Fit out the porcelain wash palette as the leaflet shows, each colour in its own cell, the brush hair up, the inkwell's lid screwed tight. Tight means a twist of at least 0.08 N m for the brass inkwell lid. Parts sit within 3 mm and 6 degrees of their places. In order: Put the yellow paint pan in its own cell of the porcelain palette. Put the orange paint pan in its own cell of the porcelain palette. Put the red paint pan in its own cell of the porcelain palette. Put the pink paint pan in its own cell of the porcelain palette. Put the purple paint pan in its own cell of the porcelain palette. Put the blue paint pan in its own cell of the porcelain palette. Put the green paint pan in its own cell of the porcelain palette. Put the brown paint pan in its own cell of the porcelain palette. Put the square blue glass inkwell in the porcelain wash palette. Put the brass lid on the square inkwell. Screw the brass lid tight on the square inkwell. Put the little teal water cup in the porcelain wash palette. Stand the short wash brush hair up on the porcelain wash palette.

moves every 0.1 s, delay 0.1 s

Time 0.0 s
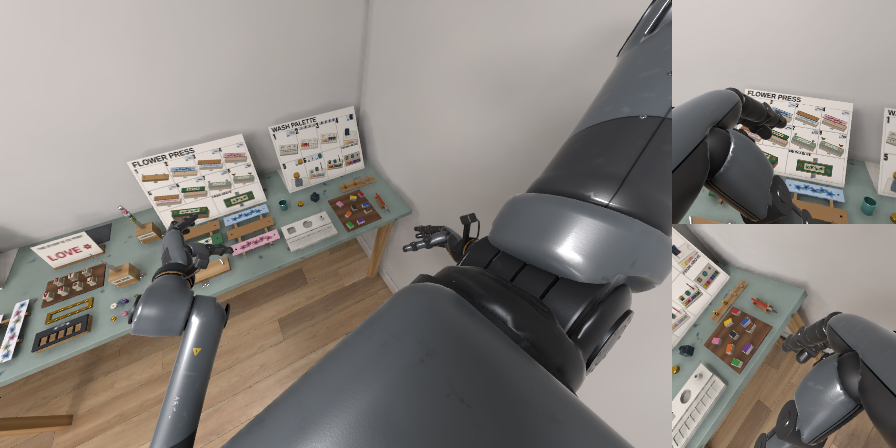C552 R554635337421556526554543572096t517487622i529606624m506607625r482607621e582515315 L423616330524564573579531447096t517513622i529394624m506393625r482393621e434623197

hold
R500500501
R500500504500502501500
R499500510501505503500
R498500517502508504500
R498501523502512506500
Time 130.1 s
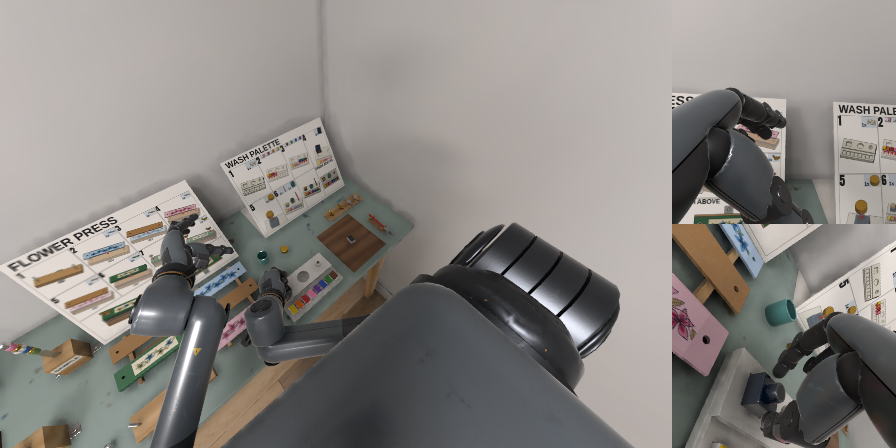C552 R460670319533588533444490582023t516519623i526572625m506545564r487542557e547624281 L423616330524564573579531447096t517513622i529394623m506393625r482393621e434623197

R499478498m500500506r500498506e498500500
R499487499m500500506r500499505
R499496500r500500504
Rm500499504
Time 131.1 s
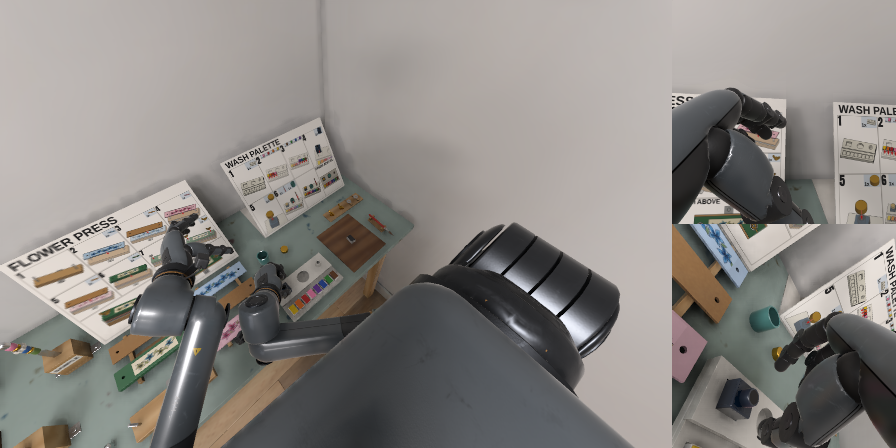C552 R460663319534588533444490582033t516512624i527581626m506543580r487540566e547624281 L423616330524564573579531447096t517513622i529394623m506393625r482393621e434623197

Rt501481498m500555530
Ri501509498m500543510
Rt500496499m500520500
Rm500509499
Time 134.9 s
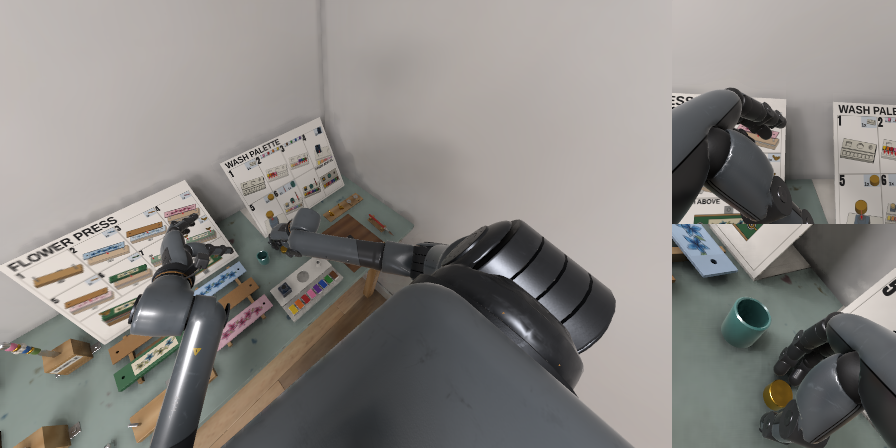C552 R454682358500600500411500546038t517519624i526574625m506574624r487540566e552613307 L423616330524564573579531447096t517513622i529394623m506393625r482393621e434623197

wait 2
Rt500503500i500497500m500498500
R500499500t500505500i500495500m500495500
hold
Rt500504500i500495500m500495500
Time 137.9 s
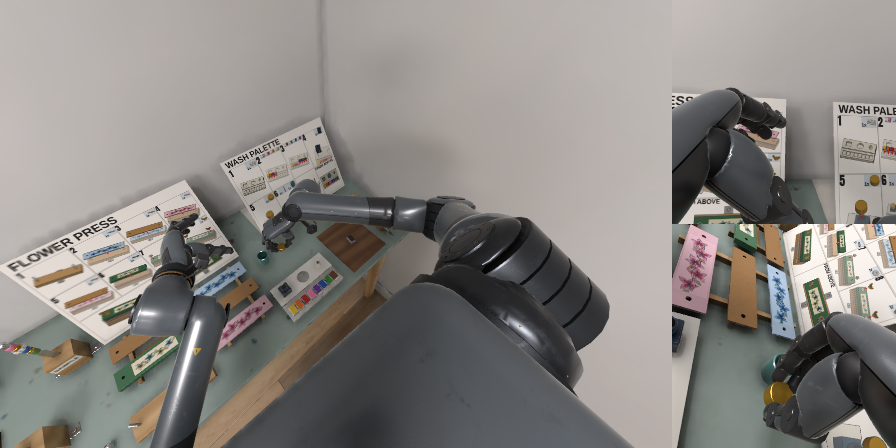C552 R455663349500600501404500471019t517528623i525564624m506564624r487542557e558596325 L423616330524564573579531447096t517513622i529394623m506393625r482393621e434623197

R501497491499481500500
R501497491500481500500
R502497491500481500500
R502498489500482499500
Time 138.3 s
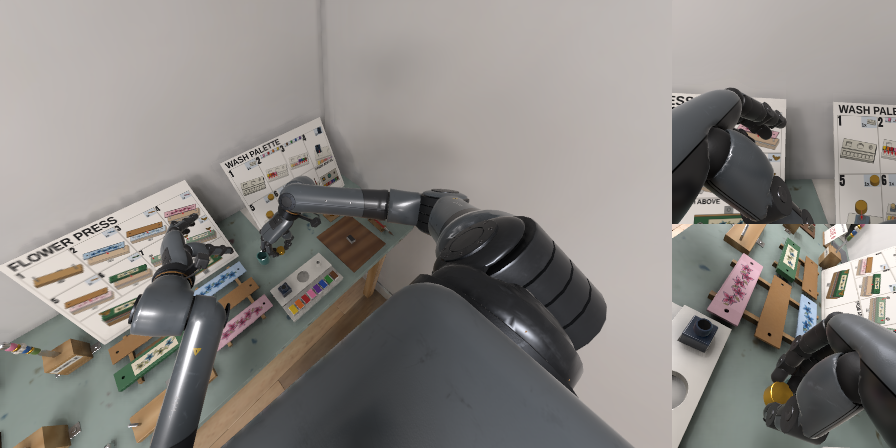C552 R456662345500600501417500445019t517528623i525564624m506564624r487542557e554594328 L423616330524564573579531447096t517513622i529394623m506393625r482393621e434623197

R502498489500482499500
R502499489500481500500
R502499489500481500500
R502500488500481499500
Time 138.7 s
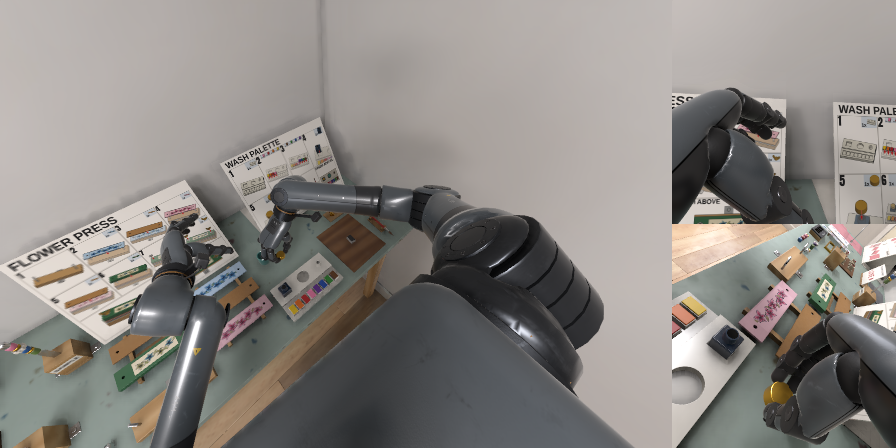C552 R457661340499600501435500424019t517528623i525564624m506564624r487542557e550593329 L423616330524564573579531447096t517513622i529394623m506393625r482393621e434623197

R502500488500481499500
R502500488499481499500
R502500489500482500500
R502500489500482500500
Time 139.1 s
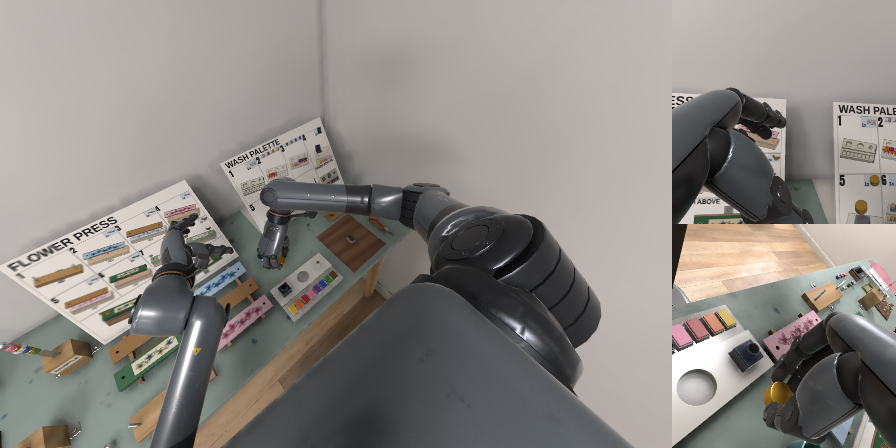C552 R458661335500600500460500408019t517528623i525564624m506564624r487542557e545593331 L423616330524564573579531447096t517513622i529394623m506393625r482393621e434623197

R502500489500481500500
R502500490500481499500
R502501490500482499500
R502500490500482500500
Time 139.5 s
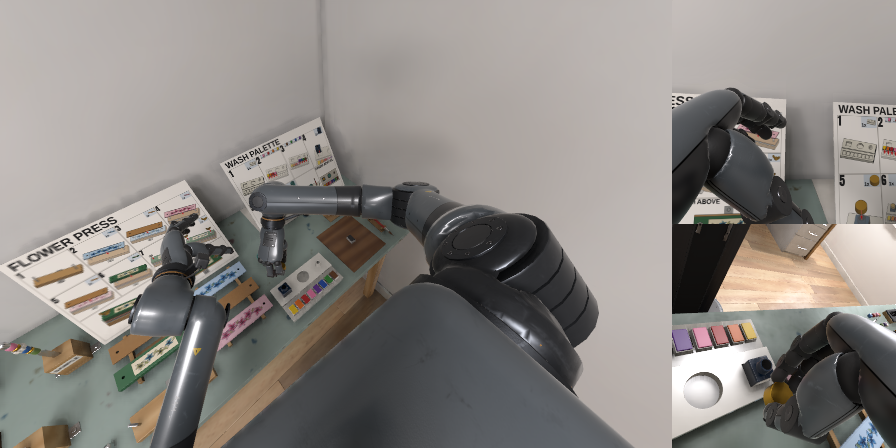C552 R459661331500600500487500401019t517528623i525564624m506564624r487542557e540592331 L423616330524564573579531447096t517513622i529394623m506393625r482393621e434623197

R503501487500481500500
R503501485500481499500
R503502484500481499500
R502502486500481500500
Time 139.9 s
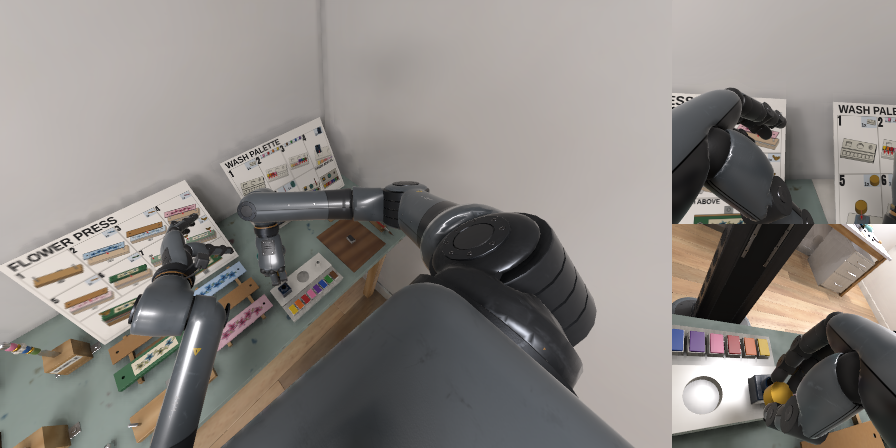C552 R460662325500600500515500401019t517528623i525564624m506564624r487542557e535592331 L423616330524564573579531447096t517513622i529394623m506393625r482393621e434623197

R501502488500482500500t500512497r500501500e489497501
R502503491500483499500
R502503493500485499500
R501506494500491500500
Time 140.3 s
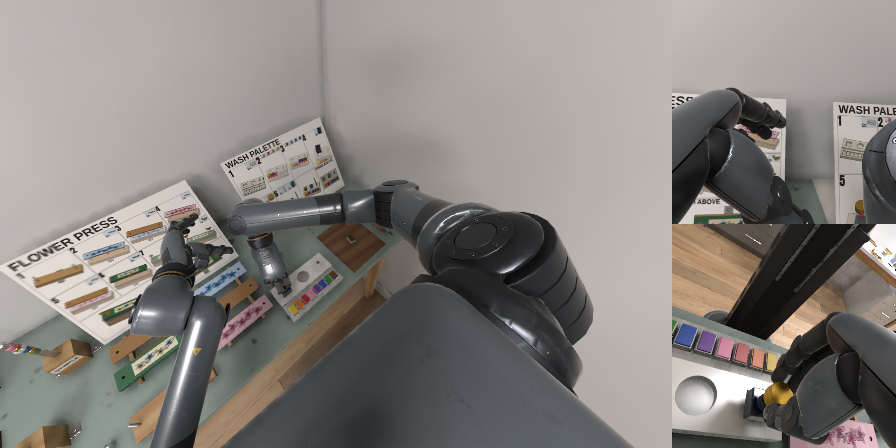C552 R461663320500600500541500409019t516528623i525564624m506564624r486543557e531592331 L423616330524564573579531447096t517513622i529394623m506393625r482393621e434623197

R501508495500496500500
hold
R501502499
hold
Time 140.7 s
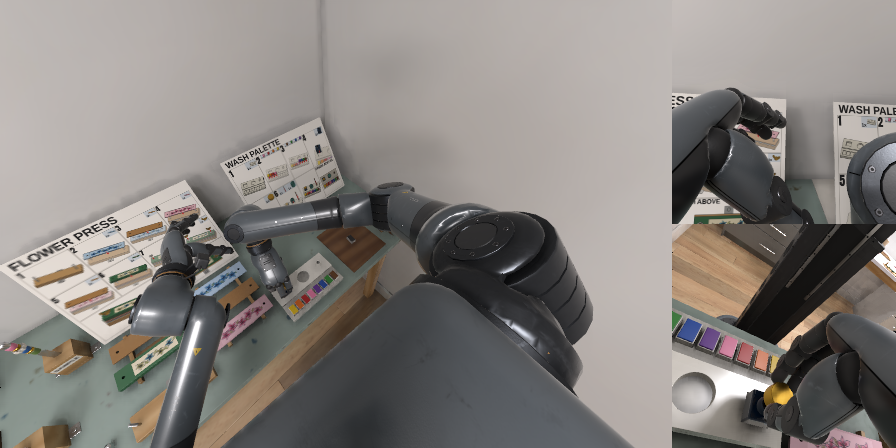C552 R461665319500600500547500412019t516528623i525564624m506564624r486543557e529593331 L423616330524564573579531447096t517513622i529394623m506393625r482393621e434623197

hold
R499503500
R498506500
R498506500500499500500
R499505500
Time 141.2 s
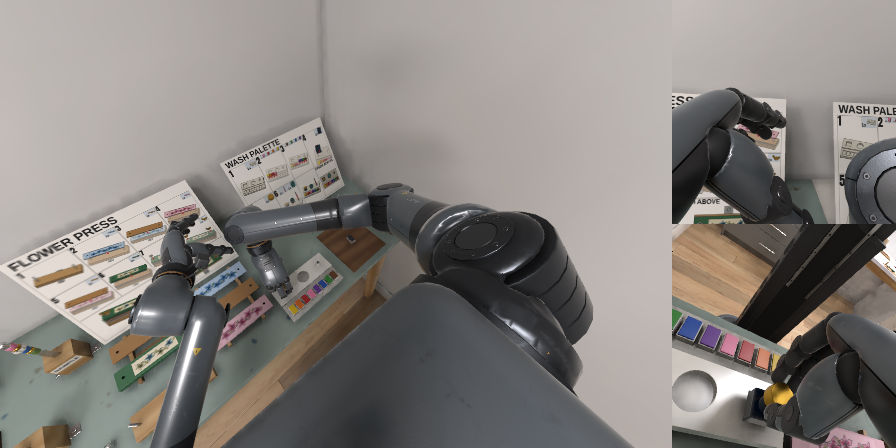C552 R461667319500600500547499412019t516528623i525564624m506564624r486543557e528593330 L423616330524564573579531447096t517513622i529394623m506393625r482393621e434623197

R500504500
R500504500
R500504500
R500504500
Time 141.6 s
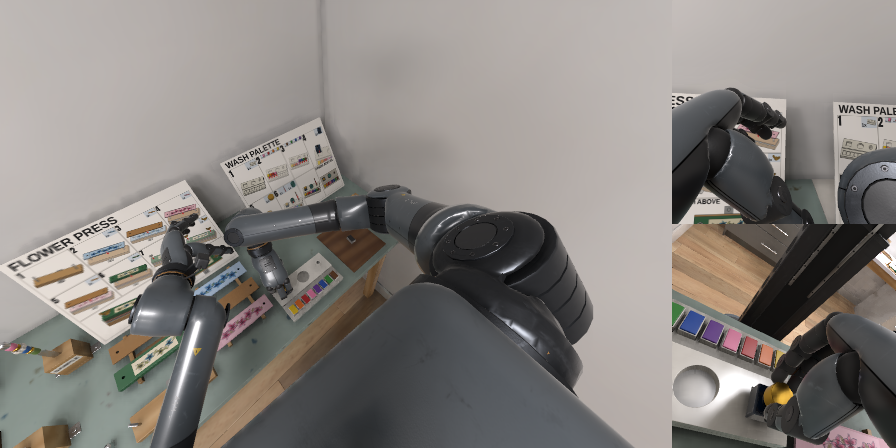C552 R460669319500600500547500412019t516528623i525564624m506564624r486543557e527594330 L423616330524564573579531447096t517513622i529394623m506393625r482393621e434623197

hold
hold
Rt502512497
hold
R500500500500501500500
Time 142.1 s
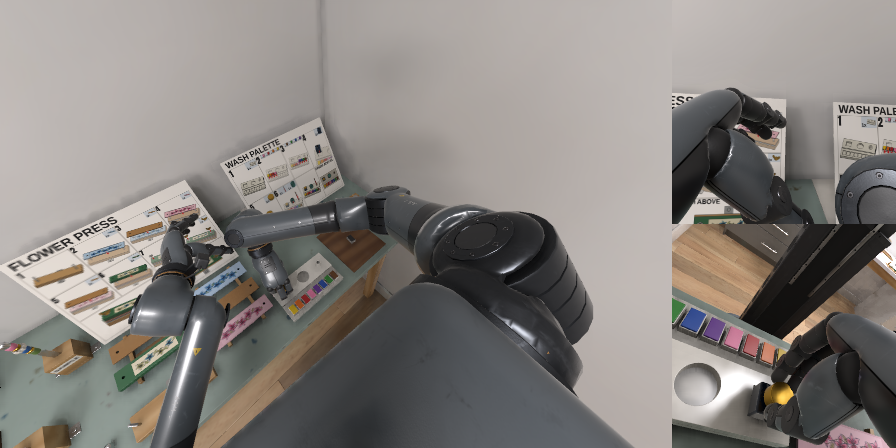C552 R460670319500600500547500412019t516528623i525564624m506564624r486543557e527594329 L423616330524564573579531447096t517513622i529394623m506393625r482393621e434623197

R500500500500506500500
R500500499500513500500
R500500500500523500500
R500501500500532501500
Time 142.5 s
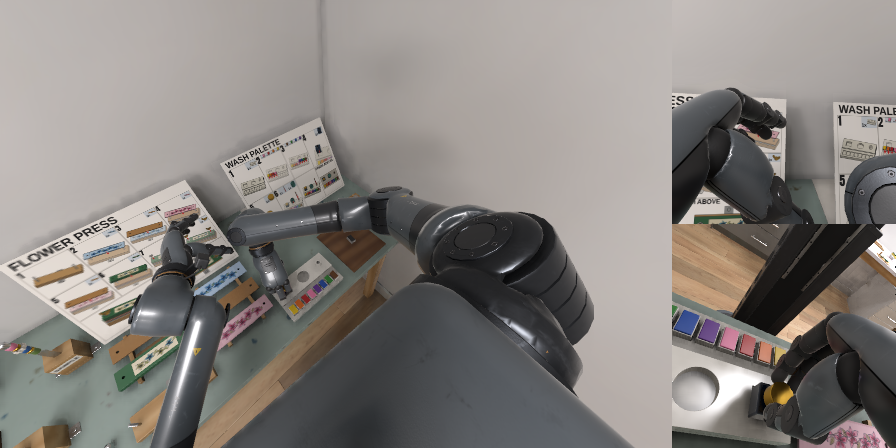C552 R460670319501600500539499408019t517528623i525564624m506564624r486543557e529595329 L423616330524564573579531447096t517513622i529394623m506393625r482393621e435623197

R500501500500540501500
R501500500500546501500
R501501500500549501500
R500501500500548501500
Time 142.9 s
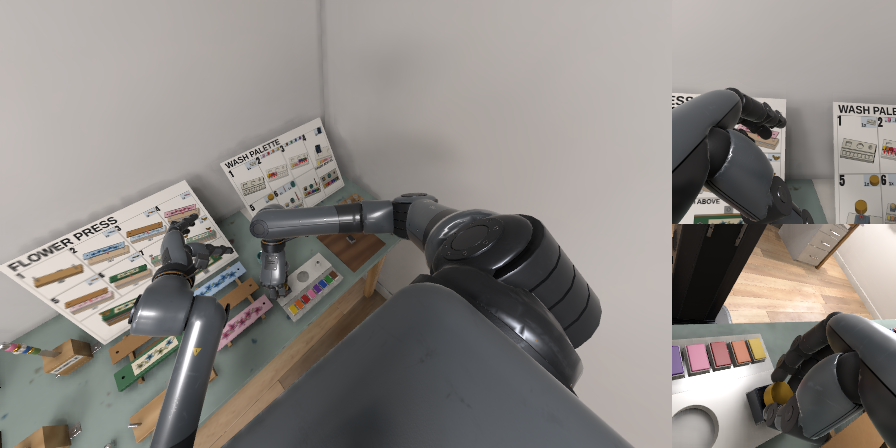C552 R460670318500600500482500402019t517528623i525564624m506564624r486543557e544597327 L423616330524564573579531447096t517513622i529394623m506393625r482393621e434623197

R500500500499549501500t502511498i500494499
R500501500500549501500
R501501500500549501500
R501501499500549501500
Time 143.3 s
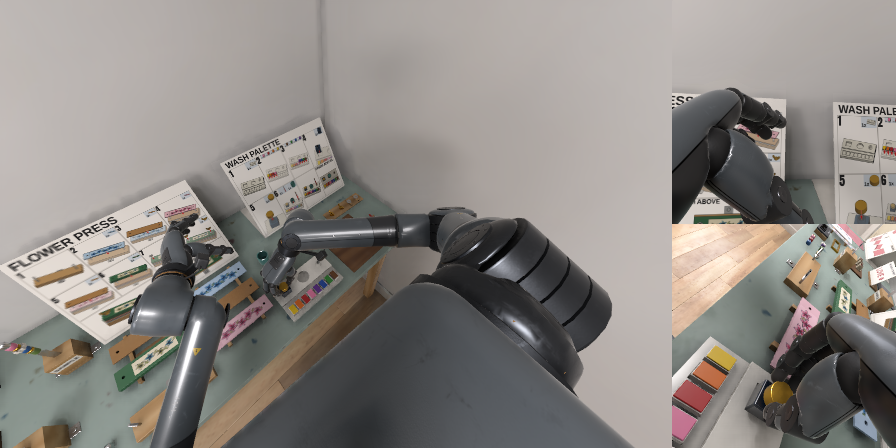C552 R460670318500600500421500439019t517528623i525564625m506564624r486543557e561601319 L423616330524564573579531447096t517513622i529394623m506393625r482393621e434623197

R500501499500549501500e520530444
R499501499501549501500
R499502499501549500500
R499502499501549500500
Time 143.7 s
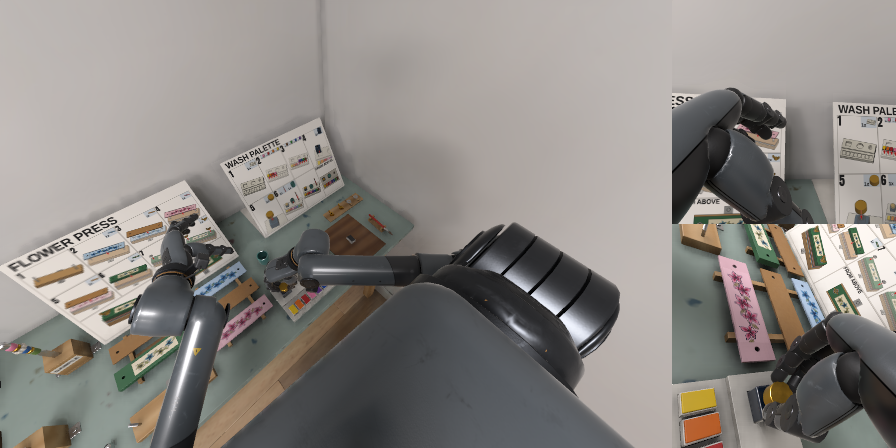C552 R460670318499600499400499507019t517528624i525564625m506564624r486543557e570612297 L423616330524564573579531447096t517513622i529394623m506393625r482393621e434623196

R500502500501550500500
R500502499501549499500e468516438
R500502499501544499500e474508469
R500501499501537499500e481505495
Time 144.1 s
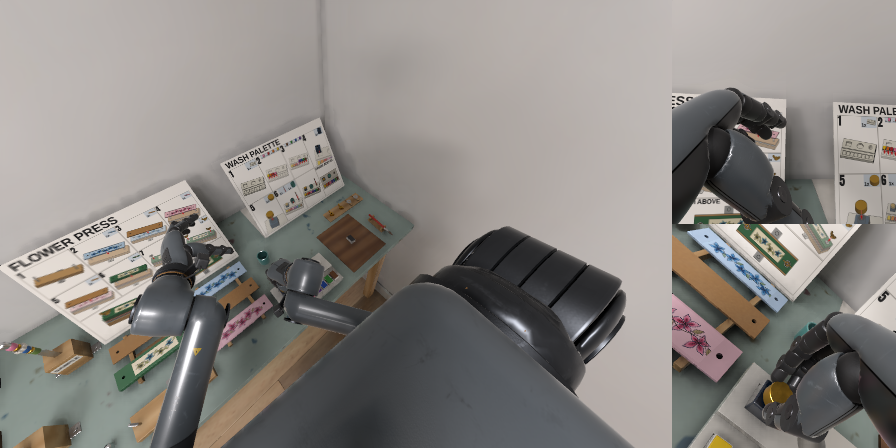C552 R460670318499600500425499566019t517528624i525564625m506564624r486543557e560622267 L423616330524564573579531447096t517513622i529394623m506393625r482393621e434623197

R500501500501527499500e487503506
R500501500500518500500e491502508
R500501500500509500500
hold
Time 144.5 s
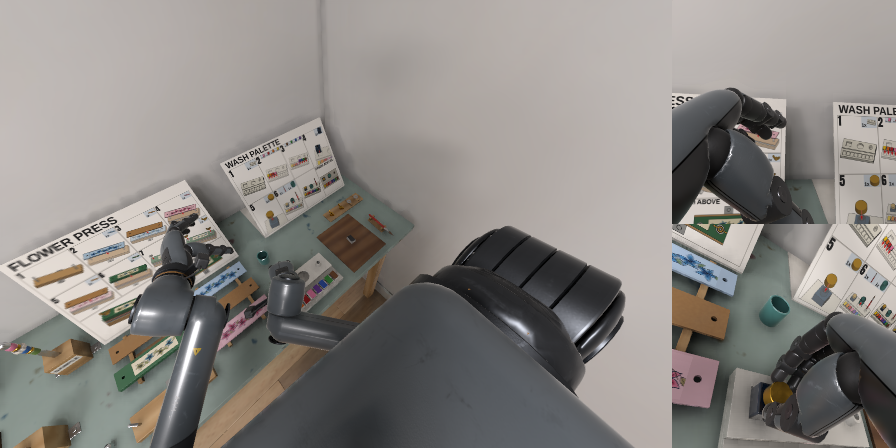C552 R460670318499600501467499594019t518528624i525564625m506564624r486543557e554624267 L423616330524564573579531447096t517513622i529394623m506393625r482393621e434623196

Rt500511497
hold
Rt500508498i500495499m500496498
Rt500503500i500498500m500499500
R500501500500498499500t500499500i500501500m500501500
